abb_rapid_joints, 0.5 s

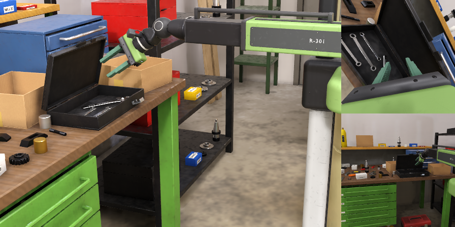R joints 94 182 21 -38 -92, 39 -907 159, 16 -81 -57, -30 -59 75, 51. Torso joints 684. Camera 1653 73 606, -86 -39 -32, -41 91 -3
MoveAbsJ [94.2,182.0,21.3,-37.5,-92.2], vmax, fine, tool0;
g_MoveTo 50.8;
Set_torso [684.0];

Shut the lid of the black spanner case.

MoveAbsJ [89.6,150.0,6.2,-18.3,-91.6], vmax, fine, tool0;
g_MoveTo 60.8;
